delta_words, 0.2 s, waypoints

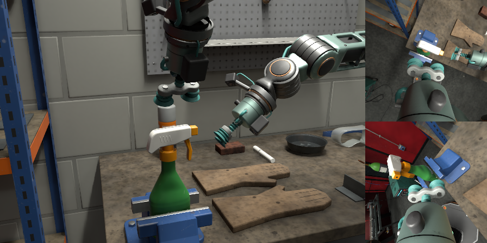R 73 227 631, -73 62 -29, 12 53 84, 40. L -11 112 517, -15 91 39, 90 -4 43, 40. Camera 465, -1 28 96, 100 2 0

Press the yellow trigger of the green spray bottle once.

R left 15 down 9 near 8 tipnear 3 cw 1 tipleft 5 L left 1 down 6 away 21 tipaway 2 cw 3 tipleft 2
